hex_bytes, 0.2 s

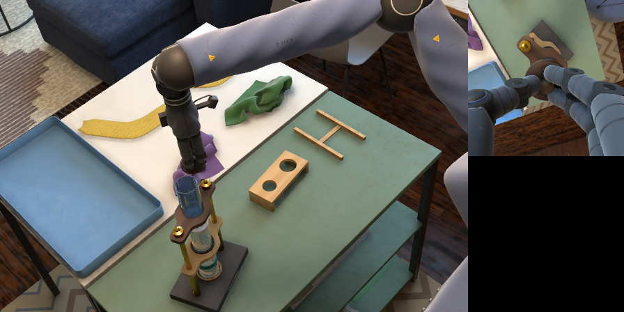R -224 1085 1007, 1 100 0, 30 0 -95, 5, tips 0 -18 176, 15 7 177, -15 13 178. Camera 1576, -8 73 67, 99 11 0

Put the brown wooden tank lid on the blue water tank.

6F2838886800800800FFF800800800800800800800800800
